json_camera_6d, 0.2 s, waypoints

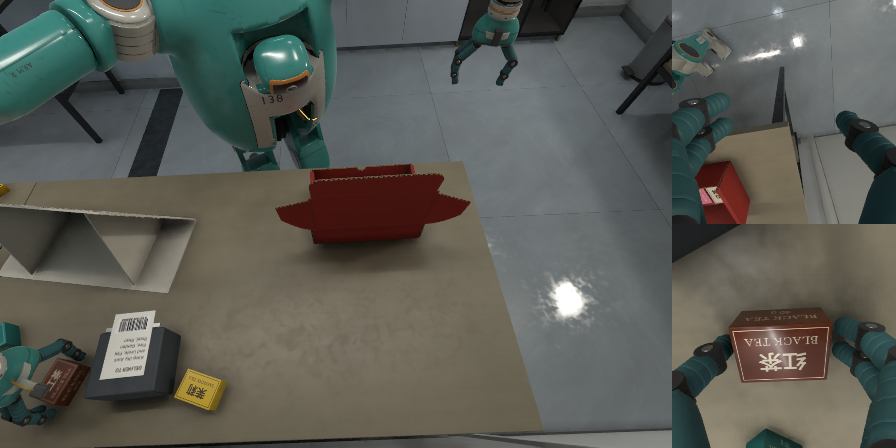R -518 298 621, 3 51 86, -26 83 -48, 81, tips 0 -49 146, 12 49 147, -12 49 147. L 346 -357 804, 3 51 86, 98 16 -14, 88, tips 0 53 145, 12 -52 147, -12 -52 147. Base. Camera 1491, -4 -51 -86
{"right": {"position": [-0.518, 0.298, 0.621], "rotation": [0.965, 0.208, -0.163, -0.262, 0.834, -0.485], "gripper": 0.081, "thumb": [0.000, -0.049, 0.146], "index": [0.012, 0.049, 0.147], "middle": [-0.012, 0.049, 0.147]}, "left": {"position": [0.346, -0.357, 0.804], "rotation": [0.209, -0.842, 0.497, 0.977, 0.162, -0.136], "gripper": 0.088, "thumb": [0.000, 0.053, 0.145], "index": [0.012, -0.052, 0.147], "middle": [-0.012, -0.052, 0.147]}, "base": [0.000, 0.000, 0.000]}

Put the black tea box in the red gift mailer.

{"right": {"position": [-0.519, 0.299, 0.622], "rotation": [0.964, 0.208, -0.164, -0.263, 0.834, -0.486], "gripper": 0.082, "thumb": [0.000, -0.050, 0.146], "index": [0.012, 0.050, 0.147], "middle": [-0.012, 0.049, 0.146]}, "left": {"position": [0.346, -0.357, 0.803], "rotation": [0.209, -0.842, 0.497, 0.977, 0.162, -0.137], "gripper": 0.088, "thumb": [0.000, 0.053, 0.145], "index": [0.012, -0.052, 0.147], "middle": [-0.012, -0.052, 0.147]}, "base": [0.000, 0.000, 0.000]}
